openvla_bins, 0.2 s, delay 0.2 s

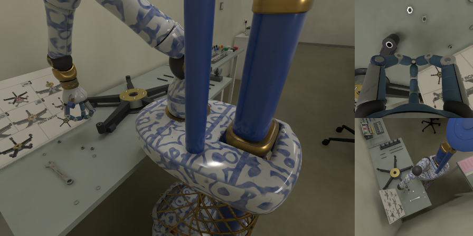R -404 2 758, 3 82 57, -98 -8 16, 10, tips 0 -14 132, 11 6 132, -11 6 132. Base. Camera 1296, -3 -83 -56

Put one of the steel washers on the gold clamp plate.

140 105 153 128 128 128 0 128 128 128 128 128 128 128 128 128 128 128 128
